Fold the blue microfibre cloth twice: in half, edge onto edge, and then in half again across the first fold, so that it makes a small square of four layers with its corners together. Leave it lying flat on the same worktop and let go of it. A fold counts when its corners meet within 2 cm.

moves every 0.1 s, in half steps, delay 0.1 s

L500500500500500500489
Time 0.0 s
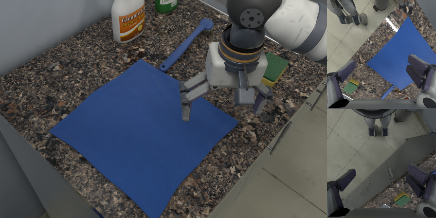C551 R625623342500600500400500494120e688589335 L537623345500600500400500494120e597589327

L497504499500484500500
L494510499500460500474
L492516498501436502500
L492520498501420502470e501526526
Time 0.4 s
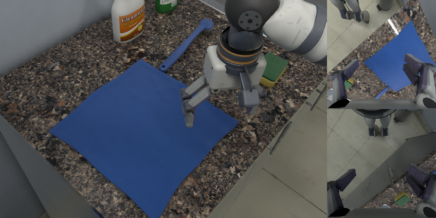C551 R625623342500600500400500494120e688589335 L536625345500600500405500470093e597591329

L492522498503412501500e500530532
L490524500503410501500e499532530
L492518498503432501500e500516514
L496512498500466500500e502498496
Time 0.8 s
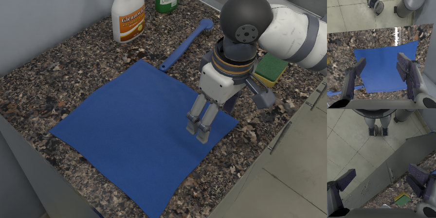C551 R625623342500600500400500494120e688589335 L534629344499600501437500423079e597596334

L499502498500492500486e505478479
L497506499500478500500e504488488
L493516500501446502483
L490526500503420501500e502512511
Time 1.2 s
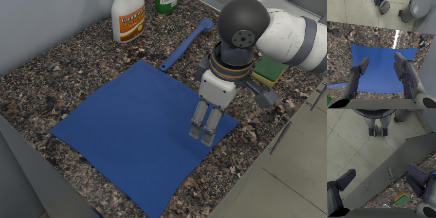C551 R625623341500600500400500494120e688589335 L533630344498600501448500415062e597593331

L489530498503410501488e504504502
L491534497504408499500e506494494
L491538497504408499500e506494494
L490544500506410501500e507496496
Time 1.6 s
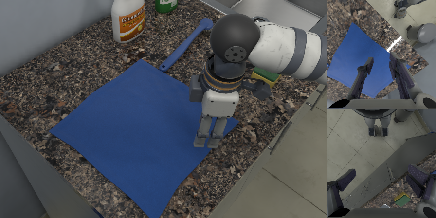C551 R625623342500600500400500494120e688588335 L531638344497600503514503401042e598594332

L490554500504410499500e505498497
L492558498504420499500e505498497
L493560497503428501500e503502501
L493558497503444501500e503502501
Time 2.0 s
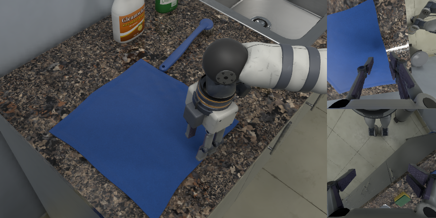C551 R625623342500600500400500494120e689589335 L529648343496600504561505421042e598594332

L497554499503462501500e499504503
L499538498503480501500
L500518500500492500500
L500504500
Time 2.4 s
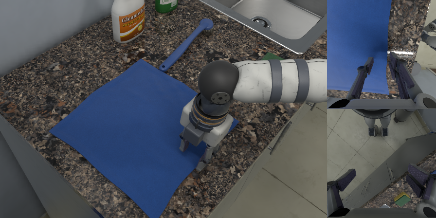C551 R625623342500600500400500494120e688589335 L529657343495600504578506438042e598595332

hold
hold
hold
L502504499
L504508499e504496495
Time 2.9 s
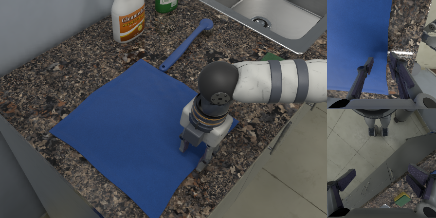C551 R625623342500600500400500494120e688589335 L529657343496600504578506438042e598595333

L506510498500502500500e504494492
L508510497
L505510497
L503510498
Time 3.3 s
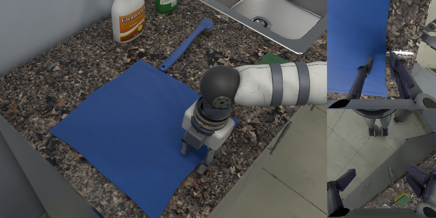C551 R625623342500600500400500494120e688589335 L530659343496600504578506437042e599594332

L502512499
L503512501
L500512500e499494496
L500512500e498494497
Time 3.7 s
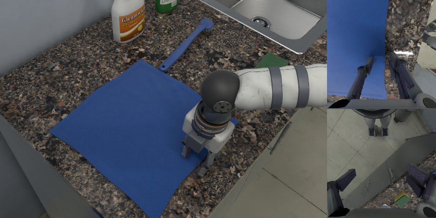C551 R625623342500600500400500494120e688589335 L530662343496600504577506437042e599595332

L500512500e499496498
L500514500
L500500500500500500497
hold
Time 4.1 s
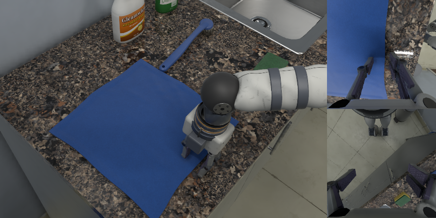C551 R625623342500600500400500494120e689589335 L530662343495600504577506437042e599594331

hold
hold
hold
hold
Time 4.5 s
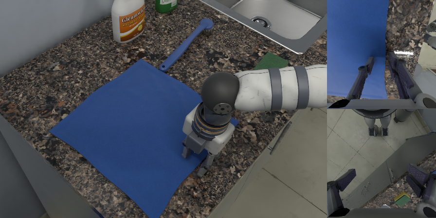C551 R625623342500600500400500494120e688589335 L530662343495600504578506437039e599594331

L497502502500500500491
L493504504500500500480
L491504508
L491502508499500498491
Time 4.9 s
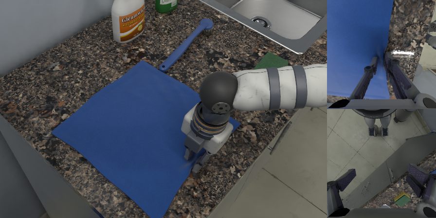C551 R625623342500600500400500494120e688589335 L529662343495600504577507437019e598594332

L488502511499500498491
L488502508500500500497
L492502506
L495500503
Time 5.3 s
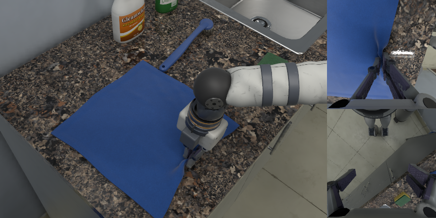C551 R625623342500600500400500494120e689589335 L527662345495600504578506437006e596594332

L497498502
L498496501
L502490499
L503486498
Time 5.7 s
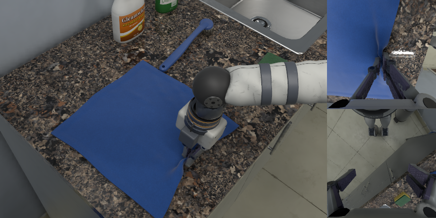C551 R625623342500600500400500494120e688589335 L527661345495600504578506437006e596594332

L505480497
L507478496
L505484497
hold
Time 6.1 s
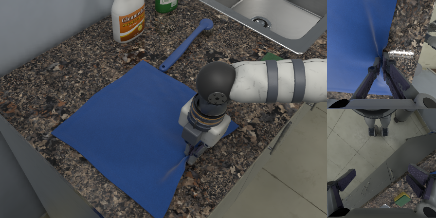C551 R625623342500600500400500494120e688589335 L528658344495600504577506437006e597593331

hold
L500500500
hold
L509498492499500498500
L523496480496500493500
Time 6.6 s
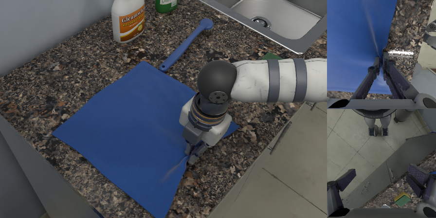C551 R625623342500600500400500494120e688589335 L529658344495600504578506437006e598592330

L533494473493500493500
L529494475494500494500
L520496484497500495500
hold
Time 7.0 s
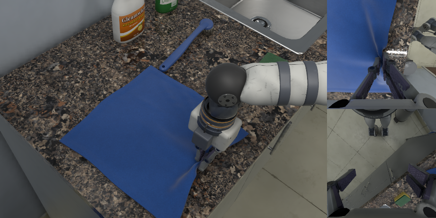C551 R625623342500600500400500494120e688589335 L534657340499600501578501437006e600592329

hold
L500500500
hold
L498494501
L491466508e496498501
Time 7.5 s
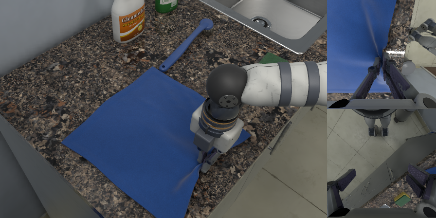C551 R625623342500600500400500494120e688589335 L534656339500600500578500437006e601591328

L481436518501500502500e486500505
L462422533502502503500e465502512
R500500500 L443426548502502503500e441500513
L429440563505500504500e420500513
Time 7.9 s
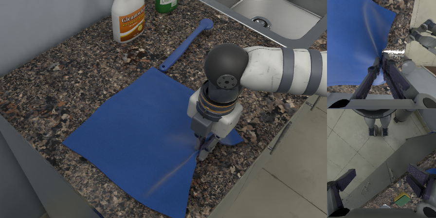C551 R625623342500600500400500494120e689589335 L529644344499600501577502436006e594591330

L420456571
L415476574505500504500
L410492578506500506500
L412514577
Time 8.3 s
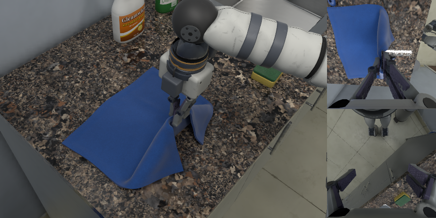C551 R625623342500600500400500494120e689589335 L514636357497600502577504437006e574594333

L413532576508500504500
L421552568508500504500
L429566563509500506500
L443576551
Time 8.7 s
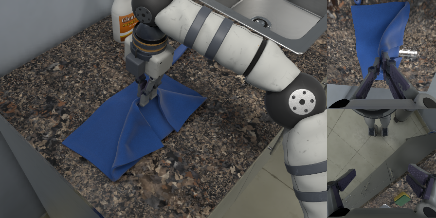C551 R625623342500600500400500494120e689589335 L499641370495600504577506437006e558601334

L454576539508502504500
L467566527
L481548518505500504500
L490526510
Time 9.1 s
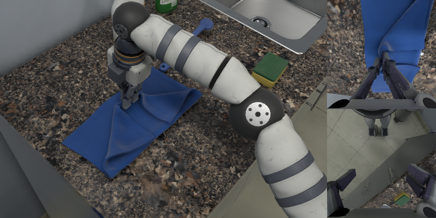C551 R625623342500600500400500494120e688589335 L489657378493599507577510437006e547613335

L496510505
hold
hold
hold
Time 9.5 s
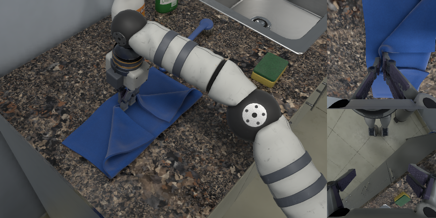C551 R625623342500600500400500494120e688589335 L489659379492599508577512437006e548613336

L500500500500500500515
hold
hold
hold
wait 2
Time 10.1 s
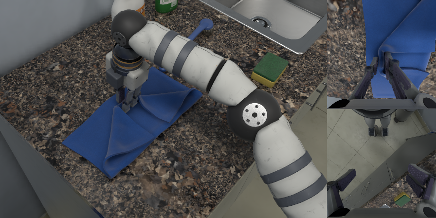C551 R625623342500600500400500494120e688589335 L489659379492599508577512437021e548613336

L500498500
L500496500
L498496501
L497494502
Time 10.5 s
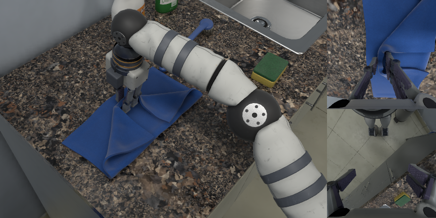C551 R625623342500600500400500494120e688589335 L488658379492599508577512437021e547613336

L490494507501500502512
L483492514505500504500
L475488520510500508514
L469480526513500513500
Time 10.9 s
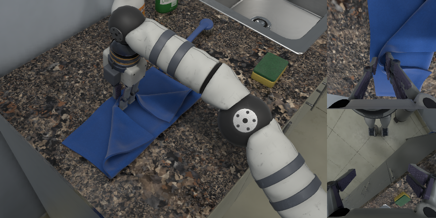C551 R625623342500600500400500494120e688589335 L485657381489599511577515438021e543615334

L472466526518504519500
L479454522520510523500
L500452507511528519500
L527468489489552512500
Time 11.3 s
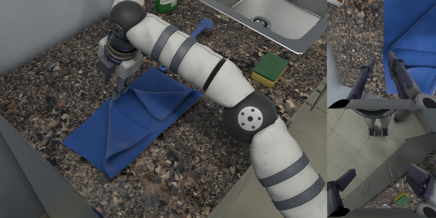C551 R625623342500600500400500494120e688589335 L482649385479595523568531434035e548610334

L546484479475574505500
L555492477468582500500
L554496476469584497497
L555500475469584494500
